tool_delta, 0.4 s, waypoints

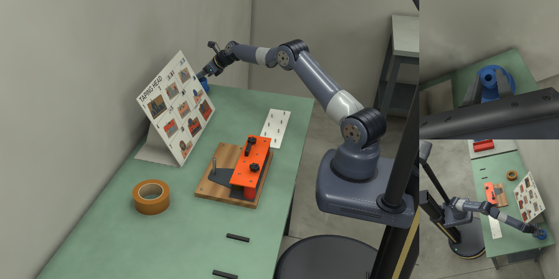R -55 907 1778, -69 66 29, 40 1 92, 27. Base. Camera 997, -1 58 81, 100 1 0

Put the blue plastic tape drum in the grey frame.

R540503424502500498473 B500500500
